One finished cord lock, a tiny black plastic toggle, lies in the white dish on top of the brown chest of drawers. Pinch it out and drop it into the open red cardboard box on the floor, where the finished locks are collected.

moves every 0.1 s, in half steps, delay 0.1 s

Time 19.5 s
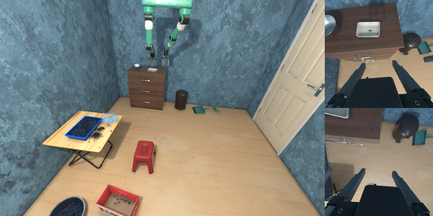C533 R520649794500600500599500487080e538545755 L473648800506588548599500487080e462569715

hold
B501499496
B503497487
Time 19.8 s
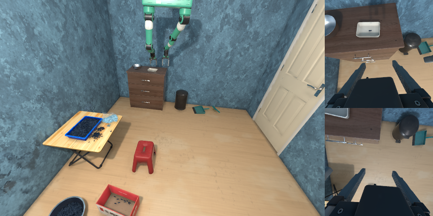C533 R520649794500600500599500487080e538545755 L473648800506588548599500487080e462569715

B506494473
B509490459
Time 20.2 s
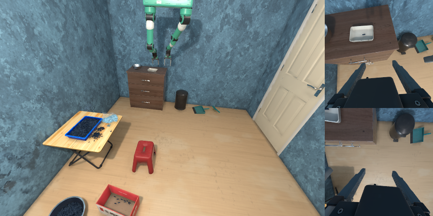C533 R531649795500600500598500478080e544545755 L485648805510588547598500478080e465569721

B515483430
B516482425
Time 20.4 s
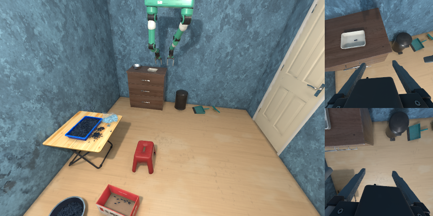C533 R542649795500600500595500469080e551545754 L497648810515588546595500469080e470569727

B516481422
B516480422
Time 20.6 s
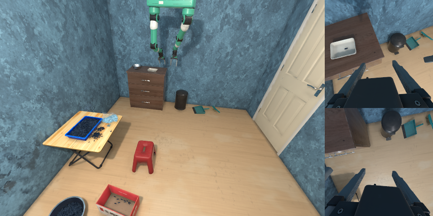C533 R556649795500600500591500459080e560545752 L513648814520588544591500459080e476569735

B516481425
B515483431
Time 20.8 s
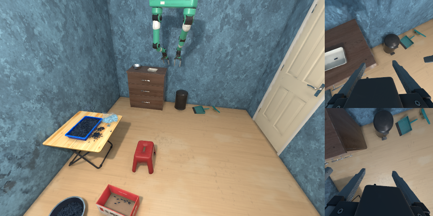C533 R570649792500600500586500449080e569545749 L529648816525588541586500449080e484569741

B513485439
B511488449
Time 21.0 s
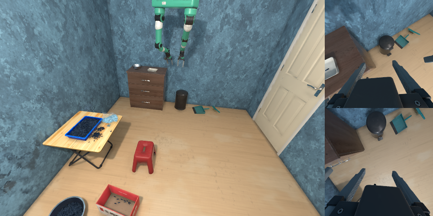C533 R582649788500600500580500440080e576545746 L544648816528588539580500440080e491569747

B508491460
B506494473
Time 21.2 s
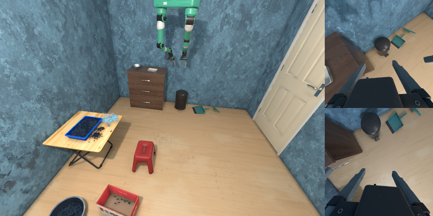C533 R590649785500600500576500435080e582545743 L554648816531588536576500435080e497569750

B503497487
hold
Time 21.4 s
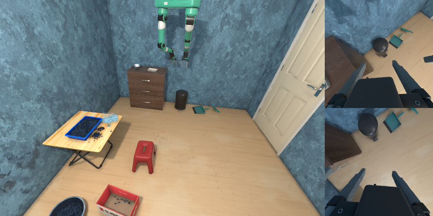C533 R593649783500600500574500432080e585545741 L559648815532588535574500432080e500569752

hold
hold
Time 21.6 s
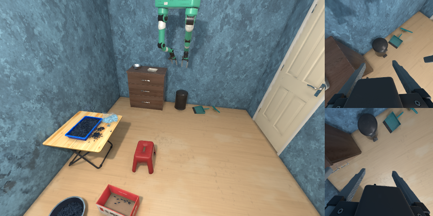C533 R593649783500600500574500432080e585545741 L558648815532588535573500432080e501569753

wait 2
L503498503500498497500
L509496505498496493500
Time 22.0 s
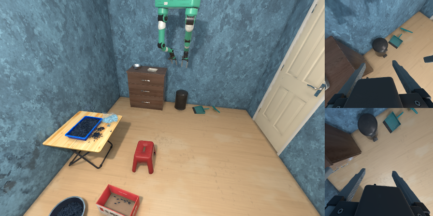C533 R593649783500600500574500432080e585545741 L558648815532588535574500432080e501569752

L516490508499494486500
L524482515497490479500
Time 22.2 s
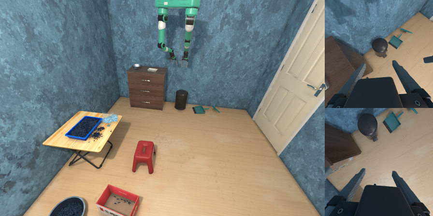C533 R593649783500600500574500432080e585545741 L559648815533587535574499433080e501569753

L531474526497486469500
L536462538498482462500
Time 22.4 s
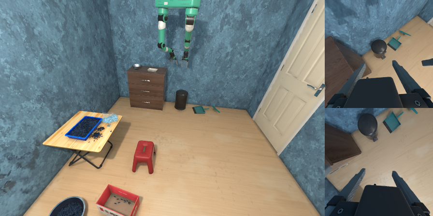C533 R593649783500600500574500432080e585545741 L560647816537586535575495434080e501569753

L539452550499476455500
L536438566501470449500
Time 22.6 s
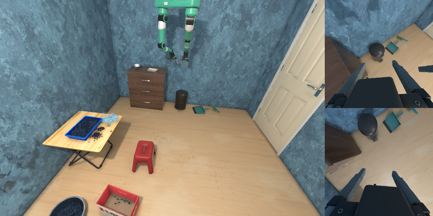C533 R593649783500600500574500432080e585545741 L563644819543583536577487438080e501569753

L529422587505464441500
L516404609510456435500
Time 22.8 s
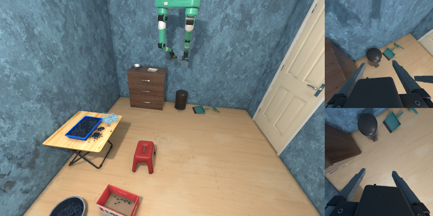C533 R593649783500600500574500432080e585545741 L566640823551577540579477444080e502569753

L494388633515448432500
L463374654521438431500
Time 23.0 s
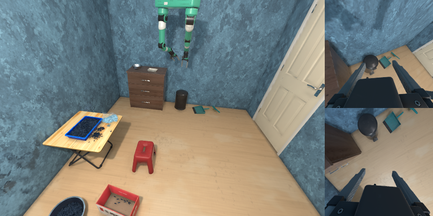C533 R593649783500600500574500432080e585545741 L568633831558567547580464452080e502569754

L426362673527430434500
L382354688531420437500
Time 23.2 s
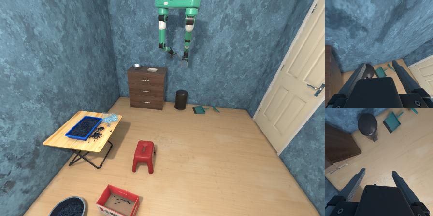C533 R593649783500600500574500432080e585545741 L567624842561553558579451462080e503569755

L332354693536408444500
L280364686535396451500
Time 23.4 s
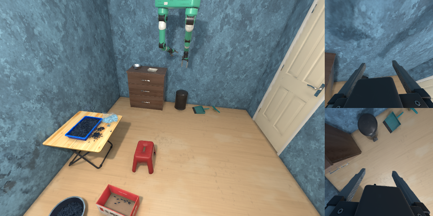C533 R593649783500600500574500432080e585545741 L560613856556538574575440473080e503569757

L235382665532386459500
L203410632520378467500
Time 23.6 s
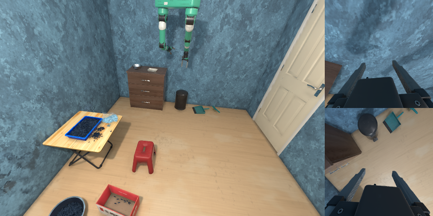C533 R593649783500600500574500432080e585545741 L545602871539523589572431487080e504568761

L183448590503374471500
L183494543482376475500
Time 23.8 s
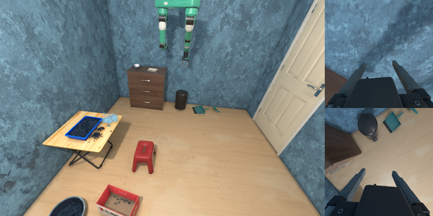C533 R593649783500600500574500432080e585545741 L523593884512512598565424501080e504568765

L205536502462382474500
L247566466448394472500
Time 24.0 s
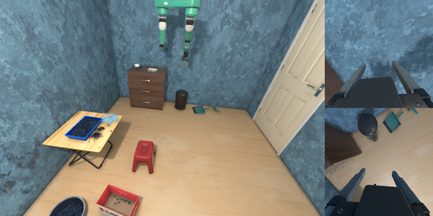C533 R593649783500600500574500432080e585545741 L498590889480514597555420523080e504567770

L303580443433410471500
L362580432425430469500
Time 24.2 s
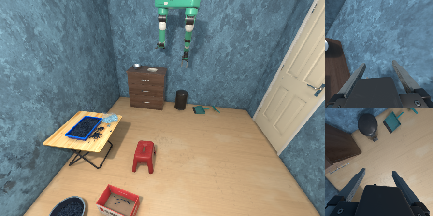C533 R593649783500600500574500432080e585545741 L476594888454527585538420546080e503565776

L417570431420450468500
L463552438419470466500
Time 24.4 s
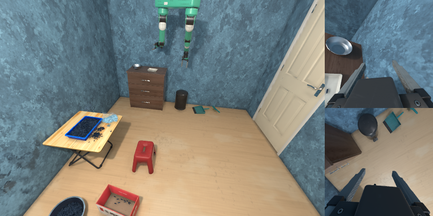C533 R593649783500600500574500432080e585545741 L462600883440545566520428567080e501563782

L498530446422486469500
L523510454426500470500
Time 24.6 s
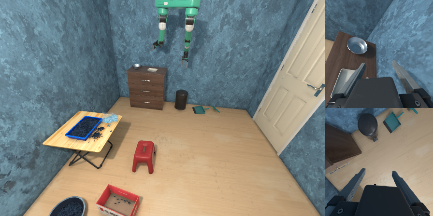C533 R593649783500600500574500432080e585545741 L457605878439563548506443582080e500560788

L535492461433510471500
L542482468441516471500
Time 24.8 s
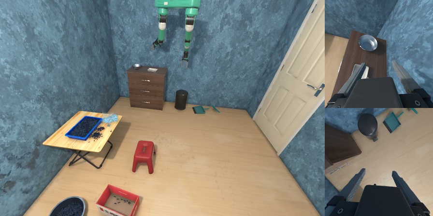C533 R593649783500600500574500432080e585545741 L458607874444576533500460592080e498557794

L543474473448520475500
L540472476457520477500
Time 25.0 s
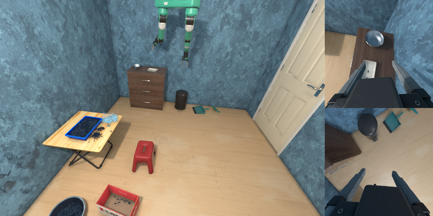C533 R593649783500600500574500432080e585545741 L461606871452585522501476597080e497554798

L535472480466518482500
L528476485473514485500
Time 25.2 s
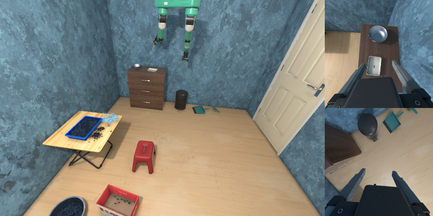C533 R593649783500600500574500432080e585545741 L465604869459590513505488599080e497551802

L519482490482510490500
L512488495489506494500
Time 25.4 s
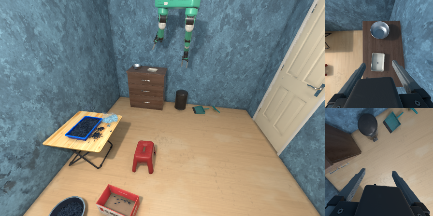C533 R593649783500600500574500432080e585545741 L467602868463593508509496599080e496549804

hold
hold
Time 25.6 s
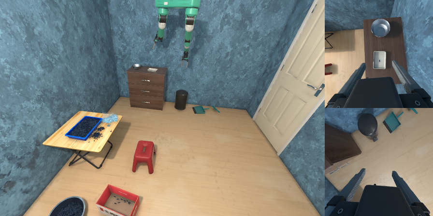C533 R593649783500600500574500432080e585545741 L468601867465594505511499599080e496548806

hold
hold
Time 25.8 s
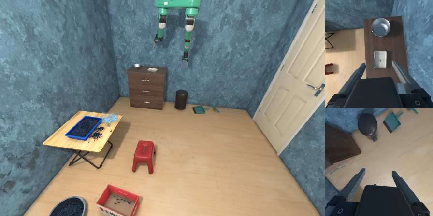C533 R593649783500600500574500432080e585545741 L469600867466594504512500599080e496548806

R500502500 L500502500
R500508500e500508500 L500508500e499506502
R500516500e500516500 L500516500e499516502
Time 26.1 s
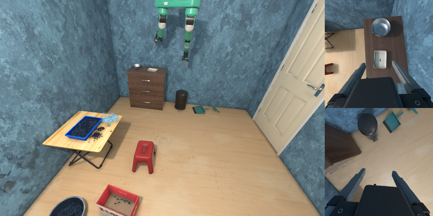C533 R593649783500600500574500432080e585545741 L469600867466594504512500599080e496548806

R500526500e500526500 L500526500e499526502
R500536500e500536500 L500536500e499536502
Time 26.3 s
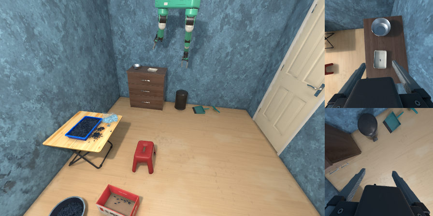C533 R593650783500600500574500432080e585545741 L469602867466594504512500599080e496548806

R500544500e500546500 L500544500e499544502
R500554500e500552497 L500554500e500550500
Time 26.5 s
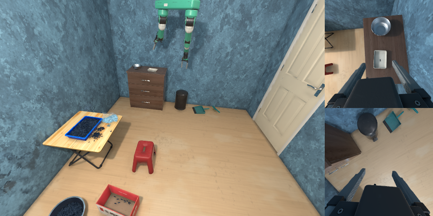C533 R593653783500600500574500432080e585548741 L469605867466594504512500599080e496551806

R500564500e500560497 L500562500e500556500
R500572503e499564494 L500572500e500560500
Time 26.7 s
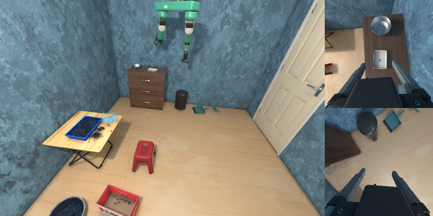C533 R593657783500600500574500432080e585552740 L469609867466594504512500599080e496555806

R500572503e500566497 L500570500e500562500
R500570503e500564497 L500568500e500562500
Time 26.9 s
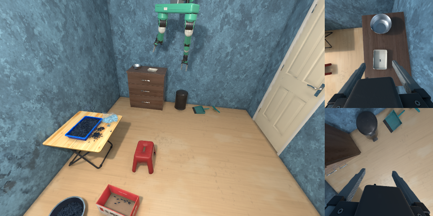C533 R593663783500600501574500432080e585557740 L468615867466594504512500599080e496559806

R500568503e500564497 L500566500e500562500
R500566503e500562500 L500564500e500562500
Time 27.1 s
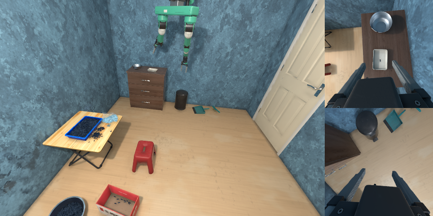C533 R593668783500600501574501432080e585562740 L469620867466594504512500599080e496565806

R500568503e500564497 L500564500e500562500
R500566503e500564500 L500564500e500562500
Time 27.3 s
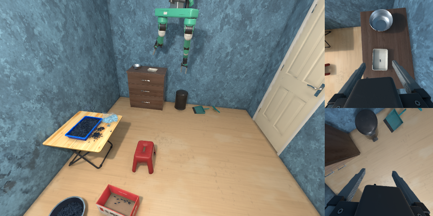C533 R593673783500600501574501432080e585567740 L468625867466594504512500599080e496570806

R500566503e501564498 L500564500e500562500
R500566503e500562500 L500564500e500562500
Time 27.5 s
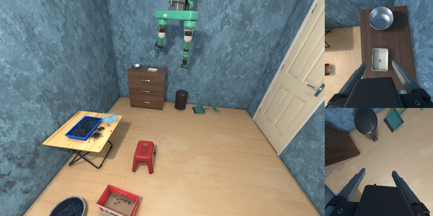C533 R593678783500600501574501432080e585572740 L468630867466594504512500599080e496575806

R500566503e500562500 L500564500e500562500
R500566503e500564500 L500564500e500562500
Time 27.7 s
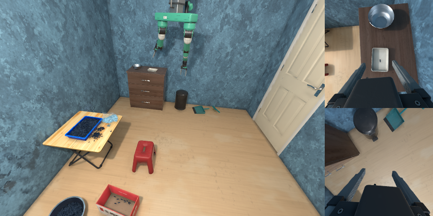C533 R593683783500600501574501432080e585577740 L468635867466594504512500599080e496580806

R500564503e500562500 L500560500e500562500
R500564503e500562500 L500560500e500562500
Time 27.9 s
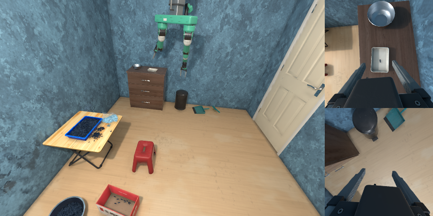C533 R593688783500600501574501432080e585582740 L468640867466594504512500599080e496585806

R500566503e500562500 L500562500e500562500
R502566501e501564498 L500564500e500562500
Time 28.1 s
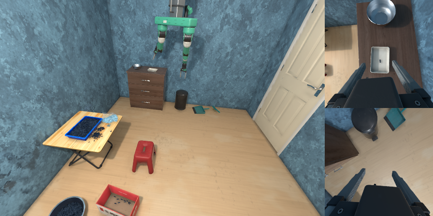C533 R593693783500600501574501432080e585587740 L468645867466594504512500599080e496590806

R502566501e501564498 L500564500e500562500
R502566501e501564498 L500564500e500562500
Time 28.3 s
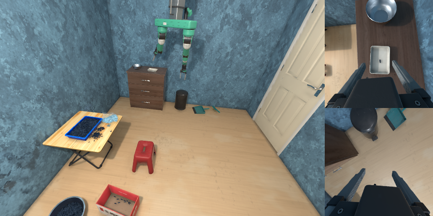C533 R593698783500600501574501432080e585592740 L468650867466594504512500599080e496595806

R500566503e500562500 L500562500e500562500
R500568503e498564499 L500564500e500562500
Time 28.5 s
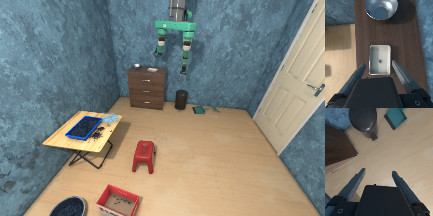C533 R593703783500600501574501432080e585597740 L468655867466594504512500599080e496600806

R500566503e500562500 L500564500e500562500
R500566503e498564499 L500564500e500562500
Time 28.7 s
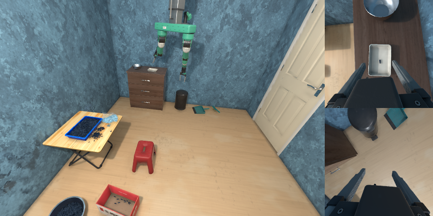C533 R593708783500600501574501432080e585602740 L468660867466594504512500599080e496605806

R500566503e500562500 L500564500e500562500
R500564503e500562500 L500562500e500562500
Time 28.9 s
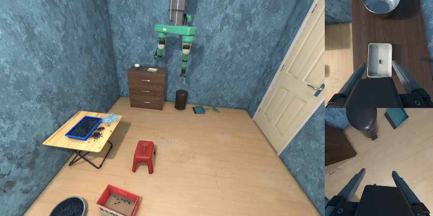C533 R593713783500600501574501432080e585607740 L468665867466594504512500599080e496609806

R500566503e500562500 L500562500e500562500
R500566503e501564498 L500564500e500562500
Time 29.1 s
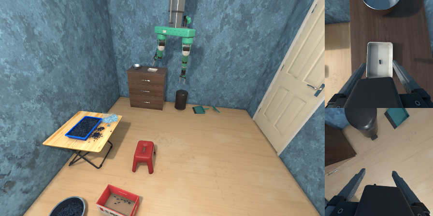C533 R593718783500600501574501432080e585612740 L468670867466594504512500599080e496614806

R500566503e501564498 L500564500e500562500
R500564503e500562500 L500562500e500562500
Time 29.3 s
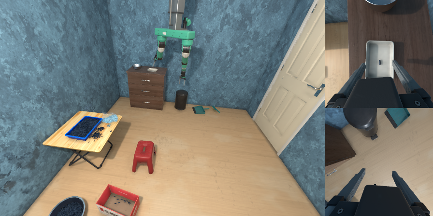C533 R593723783500600501574501432080e585617740 L468675867466594504512500599080e496619806

R500560503e502560501 L500558500e500562500
R500552503e502556504 L500550500e499560502
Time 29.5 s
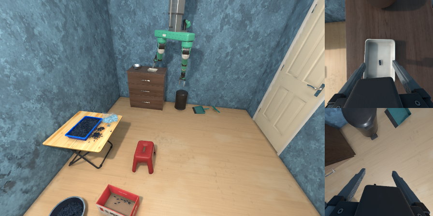C533 R593728783500600501574501432080e585622740 L468680867466594504512500599080e496624806

R502544501e502546504 L500542500e500550500
R502532501e500534503 L500532500e500536500
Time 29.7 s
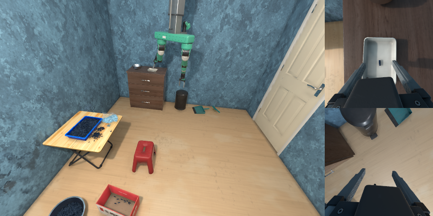C533 R593732783500600500574500432080e585627740 L468684867466594504512500599080e496629806

R500522500e500522500 L500522500e500522500
hold
